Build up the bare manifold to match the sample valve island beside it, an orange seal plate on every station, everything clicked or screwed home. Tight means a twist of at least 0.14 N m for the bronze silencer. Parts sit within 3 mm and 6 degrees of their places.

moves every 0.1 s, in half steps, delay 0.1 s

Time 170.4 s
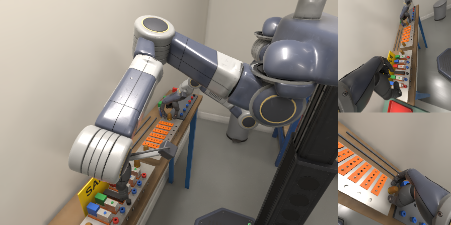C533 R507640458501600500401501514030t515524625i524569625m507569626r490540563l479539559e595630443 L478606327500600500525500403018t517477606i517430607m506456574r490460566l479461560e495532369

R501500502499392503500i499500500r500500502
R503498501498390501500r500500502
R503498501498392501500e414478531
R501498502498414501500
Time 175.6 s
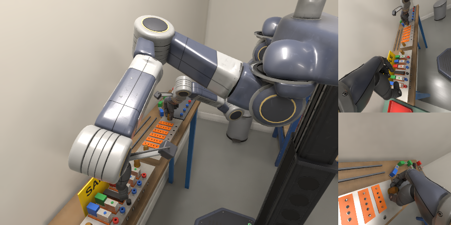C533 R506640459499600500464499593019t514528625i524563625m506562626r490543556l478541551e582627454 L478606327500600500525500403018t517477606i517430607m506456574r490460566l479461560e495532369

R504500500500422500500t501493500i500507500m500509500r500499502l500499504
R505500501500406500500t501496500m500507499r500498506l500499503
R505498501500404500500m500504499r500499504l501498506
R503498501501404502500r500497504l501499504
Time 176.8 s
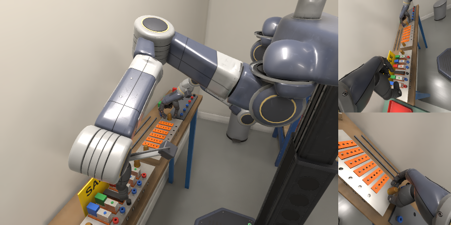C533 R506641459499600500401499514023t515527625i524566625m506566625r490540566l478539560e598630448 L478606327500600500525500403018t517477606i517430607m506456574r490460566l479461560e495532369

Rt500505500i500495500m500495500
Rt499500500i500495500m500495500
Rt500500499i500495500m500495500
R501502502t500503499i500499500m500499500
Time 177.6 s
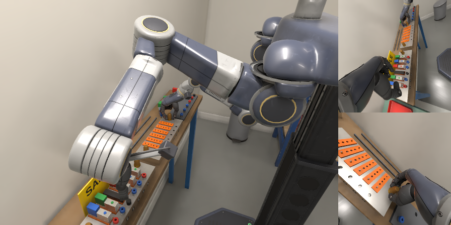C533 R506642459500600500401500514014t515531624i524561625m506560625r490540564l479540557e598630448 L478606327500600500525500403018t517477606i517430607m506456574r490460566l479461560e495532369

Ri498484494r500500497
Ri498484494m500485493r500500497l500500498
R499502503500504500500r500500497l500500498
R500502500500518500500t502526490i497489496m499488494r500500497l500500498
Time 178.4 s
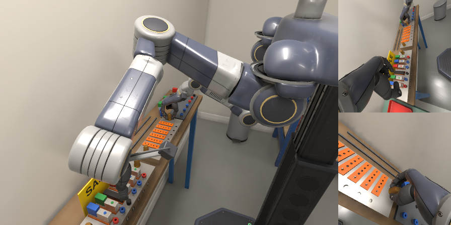C533 R506642458500600500410500543013t511531624i524558625m506560625r490541558l479541552e598630448 L478606327500600500525500403018t517477606i517430607m506456574r490460566l479461560e495532369

R502504503500540500500t509524492r500502500l500501500
R502504503500540500500
R502504503500540500500
R501504502499540498500t511525491
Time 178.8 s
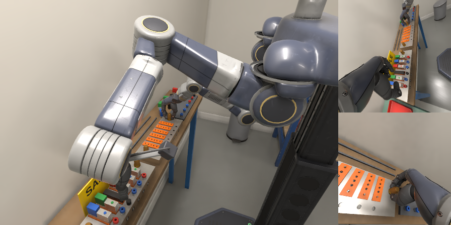C533 R506642458499600500425499567012t509531624i524557624m506561625r490542558l478541552e595630450 L478606327500600500525500403018t517477606i517430607m506456574r490460566l479461560e495532369

R502504503499540498500t513526490i498492497m499488494
R504504502500540500500
R504504502500540500500t515528489i498492496m499486493
R504504502499538498500
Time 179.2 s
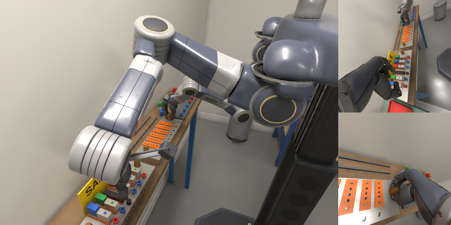C533 R506642458499600500447499585011t508532624i524557624m506561625r490542558l478541552e589629452 L478606327500600500525500403018t517477606i517430607m506456574r490460566l479461560e495532369

R504504502499532498500t516529488i498490496m499485493r500500499e468492516
R503504501500518500500t517530487m499484492l500500499
R504504502500508500500t518531486i497489495r500501499
hold
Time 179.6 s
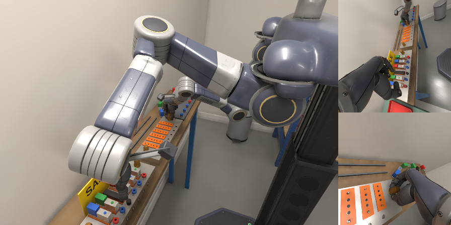C533 R506642458499600500456499590010t508533623i525557624m505561625r490542557l478541552e585628454 L478606327500600500525500403018t517477606i517430607m506456574r490460566l479461560e495532369

hold
R501500502500500500500t519531486i497488495m500483492r500500499
hold
hold
Rt520531486i496487495
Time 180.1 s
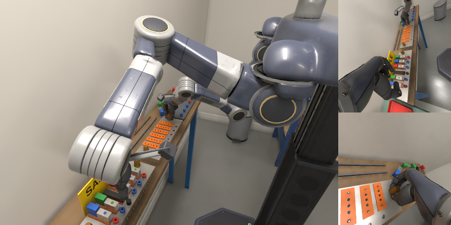C533 R506642458499600501456499590011t509533623i524557624m505561625r490543556l478541551e585628454 L478606327500600500525500403018t517477606i517430607m506456574r490460566l479461560e495532369

R503500501500500500500
Rt521531485
hold
R503500501
Rt514529488i498487495m500485492
Rt509513496i499494498m500493497
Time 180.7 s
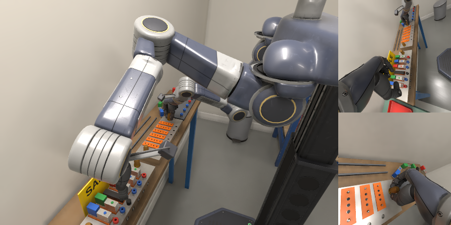C533 R506642458499600501455499589011t510533623i524558625m504560625r490543556l478541551e585628454 L478606327500600500525500403018t517477606i517430607m506456574r490460566l479461560e495532369

Rt500499500i499500500m500501500
Rt500498500i499502500m500502500
Rt500497500i499503500m500504500
Rt501497500i500504500m500504500
Rt503491500i500510500m501510500r500498502l500499502
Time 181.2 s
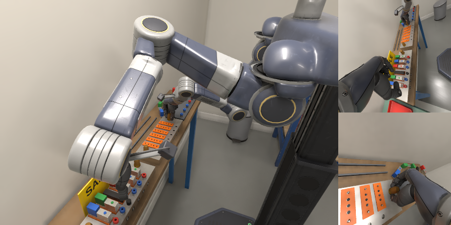C533 R506642458500600501456499590019t509529624i523562625m504564625r490543556l478541551e585628454 L478606327500600500525500403018t517477606i517430607m506456574r490460566l479461560e495532369

Rt504492500i501512500m501507500r500499504l500499503
Ri501507500m501505500l501497504
Rt503499501r500499506l501499505
Ri500499501
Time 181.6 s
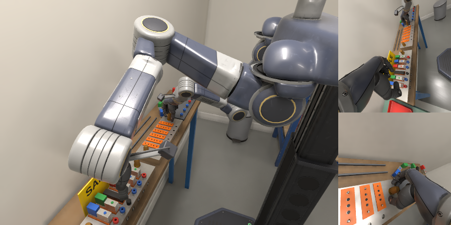C533 R506642458500600501456499590035t514522624i524572625m505571625r490541561l479539556e585628454 L478606327500600500525500403018t517477606i517430607m506456574r490460566l479461560e495532369

Rm501500501r500499505l500501503
Rm501500500r500500502l500500502
Rr500500502
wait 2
Lt500501503i500498504m500500502
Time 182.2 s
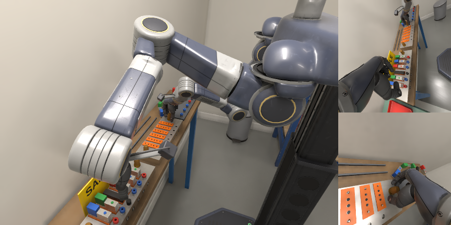C533 R506642458500600501456499590034t515522625i524571626m506571625r490540566l478539559e585628454 L478606327500600500525500403018t517477606i517430608m506457574r490460566l479461560e495532369

Lt501507511i500489513m499498516
Lt503520517i501476517m499486536
Lt499530514i503473512m500455546
Lt499526506i505481504m501441533
Lt497516499i503489499
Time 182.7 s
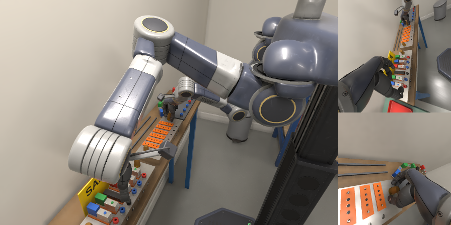C533 R506642458500600501456499590034t515522625i524571626m506571625r490540566l478539559e585628454 L478606327500600500525500403071t518502625i519401626m505429620r490460566l479461560e495532369

Li504495499m501476501
hold
hold
hold
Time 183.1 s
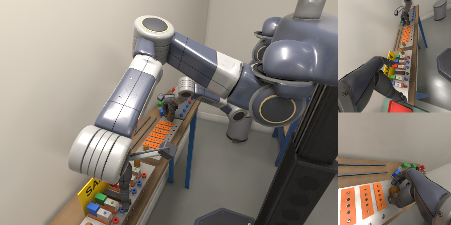C533 R506642458500600501456499590034t515522625i524571626m506571625r490540566l478539559e585628454 L478606327500600500525500403096t515512623i523394624m506393626r490460566l479461560e495532369

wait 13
R501478502500504500500 L490498519501496497500t500488502i500507501m500507500
R503456505499502498500 L475496542501492497500t500483502i500512501m500512500
R519442526499484498500 L461496561501486495500t500484501i500513500m500511500
R540438551498466501500 L451498576502482492500t500489500i500511500m500511500e525490543
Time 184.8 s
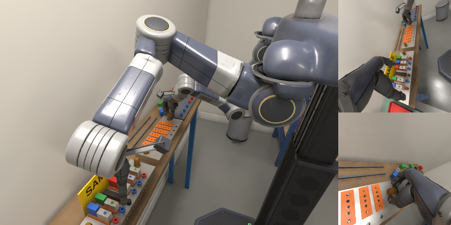C533 R506636459500600500455500589034t515522625i524571626m506571625r490540566l478539559e582627456 L474606333502600501529500404081t515499625i523404626m506402626r490460566l479461560e497532375

R556446569498454501500 L449500584502482492500t499489500i500512500m500512500
R561458575500446500500 L450498586503482494500t499486500i500512500m500512500
R563464579500444500500 L449500584503480494500i500511500m500512500
R564466581502444499500 L448504583505480493500t500497500i500505500m500512500e522502534
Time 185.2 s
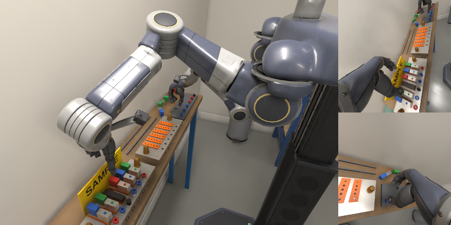C533 R518625475500600499426501567034t515522625i524571626m506571625r490540566l478539559e593629454 L462606351509600504542500409051t515484625i523419625m506417626r490460566l479461560e503531385

R563466582502444499500 L448510583505480493500t500498500i500505500m500505500e518504527
R562464580500442500500 L451522579504482495500t500501500i500501500e513512523
R562464580500442500500 L461548564504486495500t501491498i500505499m500503498r500500499l500500499e502526515
R563464582501442502500 L473574545503488498500t500498500i500502500m500503500r501500500l501500500
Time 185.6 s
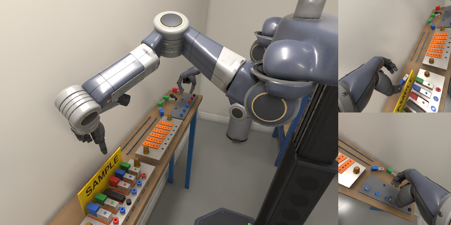C533 R533616495500600500403500525034t515522625i524571626m506571625r490540566l478539559e593627464 L450612371514599509555500417040t515480624i523425625m506425625r490460566l479461560e505534389

R558464577501444502500e512464594 L488588523t501490498i500505499m500506499r500500499l500500499
R553464573502446499500e547452607 L499590507t500503501i500500501m500500501r500500501l500500501
R551468565502450499500e568444599 L503584498
R549474557500456500500e568444579 L502574496500500500500
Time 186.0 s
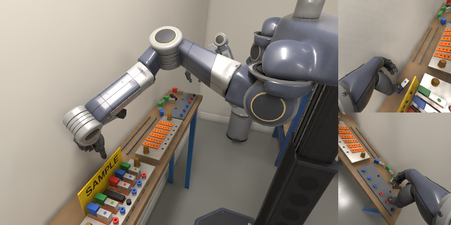C533 R544609510500600501401500489034t515522625i524571626m506571625r490540566l478539559e601618485 L448629375515598510558500418033t515476624i523428625m506428625r490460566l479461559e502545389

R538480543498468501500e550454555 L501554495t500502500
R526486525498480501500e533468534 L501536495
R513492511500490500500e517482518 L501518495
hold
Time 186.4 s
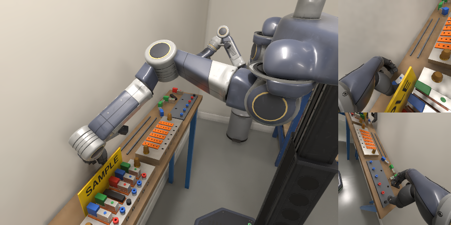C533 R551606519500600500405500468034t515522625i524571626m506571625r490540566l478539559e610610493 L448640375515598510558500418038t515479624i523427626m506427625r490460567l479461560e501551388

L501500497
hold
hold
hold
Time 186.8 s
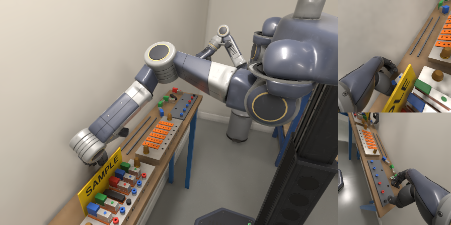C533 R551606519500600500405500467034t515522625i524571626m506571625r490540566l478539559e610610493 L448641374515598510557500418038t515480624i523427626m506427625r490460567l479461560e501551388

hold
L501498497
R501498495
L501498497
R500498496
hold
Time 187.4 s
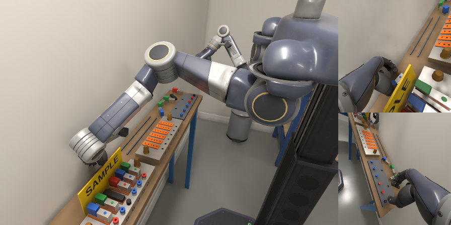C533 R551606519500600500405500467034t515522625i524571626m506571625r490540566l478539559e610610493 L448640374515598510558500418038t515480624i523427626m506427625r490460567l479461560e501551388

hold
L502514496
L501530495
L501532495
L501524495
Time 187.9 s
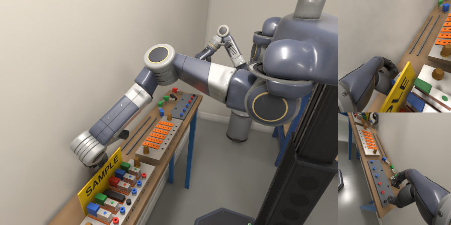C533 R551606519500600500405500467034t515522625i524571626m506571625r490540566l478539559e610610493 L448645374515598510557500418038t515480624i523427626m506427625r490460567l479461560e500555387

L501514497
hold
hold
hold
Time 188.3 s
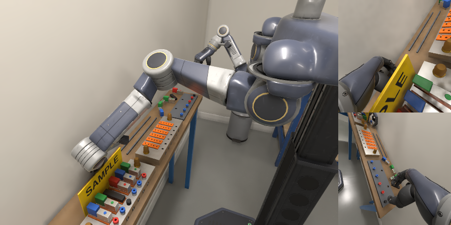C533 R551606519500600500405500467034t515522625i524571626m506571625r490540566l478539559e610610493 L448647374515598510557500418038t515480624i523427626m506427625r490460567l479461560e500556387

Lt500495500i500507500m500505500
L501500497
Lt500495500i500507500m500505500
Lt500495500i500507499m500505500
Lt500496500i500507499m500505500
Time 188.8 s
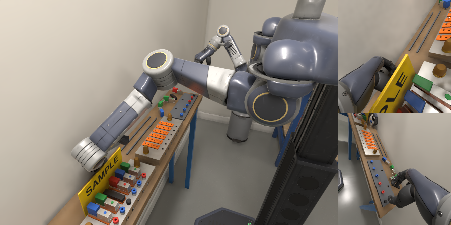C533 R551606519500600500405500467034t515522625i524571626m506571625r490540566l478539559e610610493 L448647374515598510557500418026t515474624i523434626m506432625r490460567l479461560e500556387

Lt500496500i500507500m500506500
Lt500498500i500501500m500506500
Lt500501500i500499500m500506500
Li500499499m500506500
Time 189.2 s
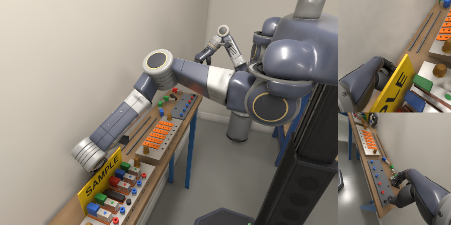C533 R551606519500600500405500467034t515522625i524571626m506571625r490540566l478539559e610610493 L448647374515598510558500418018t515472625i524438626m506439626r490460567l479461560e500556387

Lm500506500
Lt500498500i500501500m500501500
Lt501488497i499506499m500504497r500500498l500500499
Lt502478494i498510497m499508495r500500497l501500497
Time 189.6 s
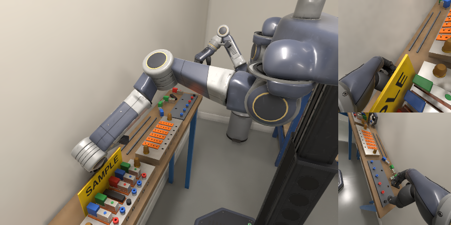C533 R551606519500600500405500467034t515522625i524571626m506571625r490540566l478539559e610610493 L448647374515598510557500418016t515472625i524439625m506443626r490460566l479461560e500556387

Lt502473490i498513495m499512493
Lt502475491r500500497l501499497
Lt502475491m499513494r500500497l501500497
Lr500500497
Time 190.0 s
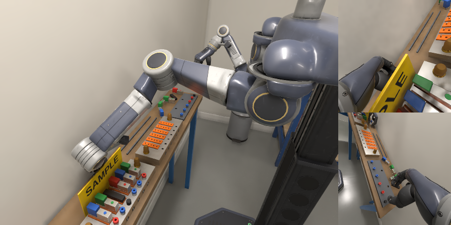C533 R551606519500600500405500467034t515522625i524571626m506571625r490540566l478539559e610610493 L448647374515598510558500418013t515470624i523440625m506443625r490460563l479460557e500556387

Lr500500497l500500498
hold
L502496499r500499497l500500498
Re500500500 L502478499e500482500
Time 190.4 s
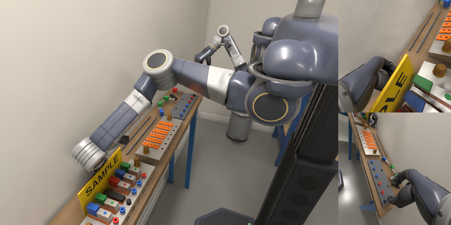C533 R551606519500600500405500467034t515522625i524571626m506571625r490540566l478539559e610610493 L448647374515598510557500418013t515470624i523440625m505443625r490460560l479460554e500556387

L503454498r500499498l500499498e506464506
L503430498e511456512
R503498498 L504414502r499499498e514450513
L517412518500508500500e524448521
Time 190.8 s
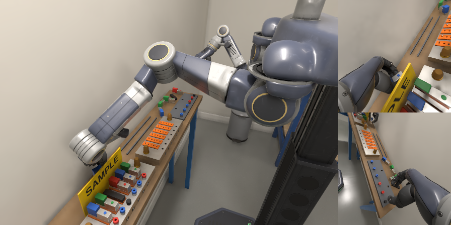C533 R551606519500600500405500467034t515522625i524571626m506571625r490540566l478539559e610610493 L448636374514598510558500418013t515470624i523440625m505443625r490459557l479460552e502546389

L533422534500518500500r499499499l500499499e533454530
L547444554500526500500e540462535
L558468569500530500500e545474539
L562486577502534499500e550484543
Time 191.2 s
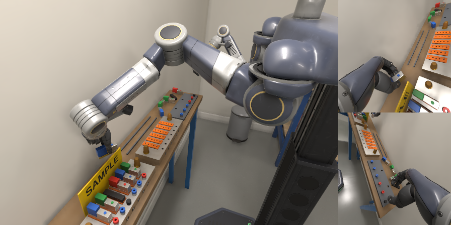C533 R551606519500600500405500467034t515522625i524571626m506571625r490540566l478539559e610610493 L456621384515599508545500411013t515470624i523440625m505443625r490458556l478459551e511537397

L563494579500534500500e547490538
L563498579500534500500e551492537
L563498579500534500500e552496535
L565498578502534499500e553496532
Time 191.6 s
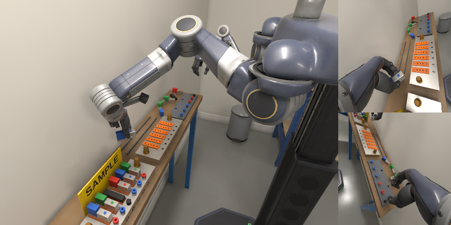C533 R551606519500600500405500467034t515522625i524571626m506571625r490540566l478539559e610610493 L470620401516599503520500402013t515470624i523440625m505443625r490458556l478459551e523535406

L565500578502534499500
L564500576500534500500e559518535
L566500575500534500500e566538538
L568500579500534500500e567536533
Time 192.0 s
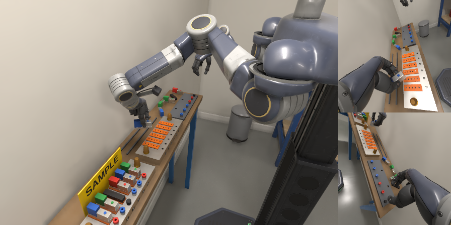C533 R551606519500600500405500467034t515522625i524571626m506571625r490540566l478539559e610610493 L484620419517599499494500400013t515470624i523440625m505443625r490458556l478459551e537539414

L570506578500534500500e559520522
L565518573502532499500e543518515
L556532565502528499500e529524511
L533550538500516500500e508530507
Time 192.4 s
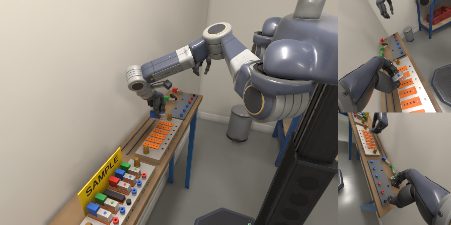C533 R551606519500600500405500467034t515522625i524571626m506571625r490540566l478539559e610610493 L500625438516599494467500406013t515470624i523440625m505443625r490458556l478459551e547543417

L511560512500506500500
L499550498
L498530497
L501512497
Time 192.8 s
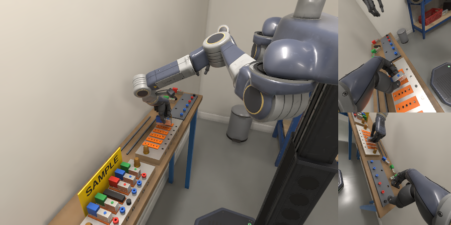C533 R551606519500600500405500467034t515522625i524571626m506571625r490540566l478539559e610610493 L501635440516598493464500407013t515470624i523440625m505443625r490458556l478459551e546550418

hold
hold
L501498497
hold
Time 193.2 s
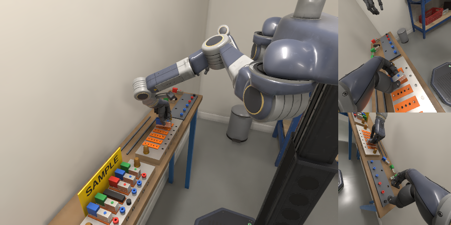C533 R551606519500600500405500467034t515522625i524571626m506571625r490540566l478539559e610610493 L501636440516598494464500407013t515470624i523440625m505443625r490458556l478459551e546550418

hold
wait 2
L501502497504508502500
L501504497505516504500
L500502496504512502500
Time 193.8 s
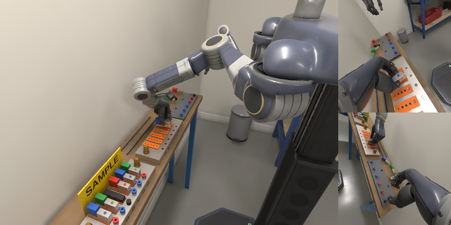C533 R551606519500600500405500467034t515522625i524571626m506571625r490540566l478539559e610610493 L501637440515599494460501408013t515470624i523440625m505443625r490458556l478459551e545551418

hold
L501498497
hold
hold
hold
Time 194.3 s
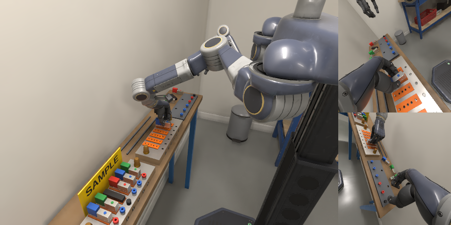C533 R551606519500600500405500467034t515522625i524571626m506571625r490540566l478539559e610610493 L501637440514599495457501410013t515470624i523440625m505443625r490458556l478459551e545552418

hold
L502498499501506502500
L502498499499510503500
L502498499498508501500
L503500498500504500500
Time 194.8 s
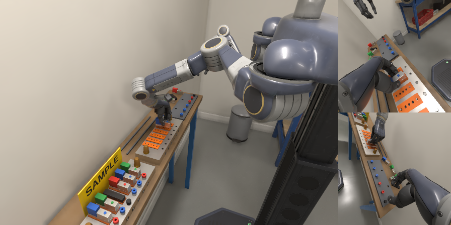C533 R551606519500600500405500467034t515522625i524571626m506571625r490540566l478539559e610610493 L501637440513599494452500412013t515470624i523440625m505443625r490458556l478459551e545552418

L502502496
L502504496
L501504497
L501504497
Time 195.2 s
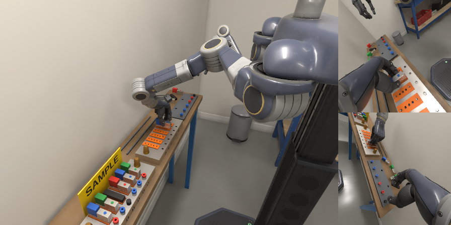C533 R551606519500600500405500467034t515522625i524571626m506571625r490540566l478539559e610610493 L501638440513599494452501412013t515470624i523441625m505443625r490458556l478459551e545553418

L501502497
hold
hold
L501502497
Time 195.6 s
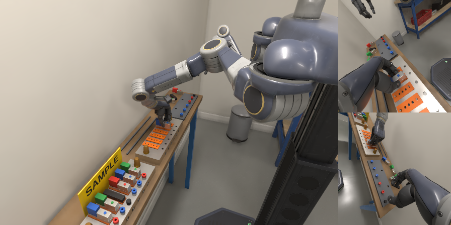C533 R551606519500600500405500467034t515522625i524571626m506571625r490540566l478539559e610610493 L501638440513599494452501412013t515470624i523441625m505443625r490458556l478459551e545553418

L501504497
L501506497
L501508497
L501508497
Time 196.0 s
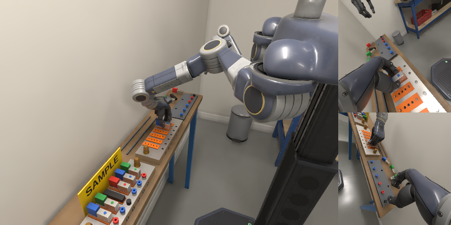C533 R551606519500600500405500467034t515522625i524571626m506571625r490540566l478539559e610610493 L501639440513599494452501412013t515470624i523441625m505443625r490458556l478459551e545554418

L501506497
L501500497
L501496497
L501496497
hold
